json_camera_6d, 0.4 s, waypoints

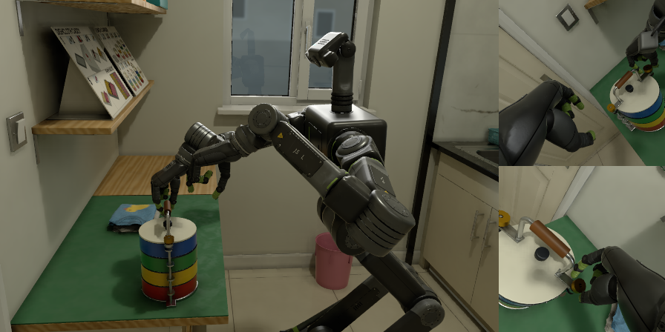R -235 120 1216, -3 95 31, -93 9 -35, 6, tips -1 31 125, 31 61 125, 7 45 70, -10 42 62, -22 41 56. L -105 56 981, -24 92 32, 97 25 -1, 26, tips 15 -18 124, 15 -75 125, 6 -44 74, -10 -40 66, -21 -39 60. Base. Camera 700, 3 -95 -31
{"right": {"position": [-0.235, 0.120, 1.216], "rotation": [0.363, 0.300, -0.882, -0.931, 0.086, -0.354], "gripper": 0.006, "thumb": [-0.001, 0.031, 0.125], "index": [0.031, 0.061, 0.125], "middle": [0.007, 0.045, 0.070], "ring": [-0.010, 0.042, 0.062], "little": [-0.022, 0.041, 0.056]}, "left": {"position": [-0.105, 0.056, 0.981], "rotation": [0.093, -0.305, 0.948, 0.967, 0.255, -0.013], "gripper": 0.026, "thumb": [0.015, -0.018, 0.124], "index": [0.015, -0.075, 0.125], "middle": [0.006, -0.044, 0.074], "ring": [-0.010, -0.040, 0.066], "little": [-0.021, -0.039, 0.060]}, "base": [0.000, 0.000, 0.000]}

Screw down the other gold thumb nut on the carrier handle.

{"right": {"position": [-0.235, 0.120, 1.216], "rotation": [0.363, 0.300, -0.882, -0.931, 0.086, -0.354], "gripper": 0.000, "thumb": [0.010, 0.041, 0.125], "index": [0.024, 0.050, 0.122], "middle": [0.007, 0.045, 0.070], "ring": [-0.010, 0.042, 0.062], "little": [-0.022, 0.041, 0.056]}, "left": {"position": [-0.105, 0.056, 0.981], "rotation": [0.093, -0.305, 0.948, 0.967, 0.255, -0.013], "gripper": 0.026, "thumb": [0.016, -0.018, 0.124], "index": [0.015, -0.076, 0.125], "middle": [0.006, -0.044, 0.073], "ring": [-0.010, -0.040, 0.066], "little": [-0.021, -0.039, 0.060]}, "base": [0.000, 0.000, 0.000]}
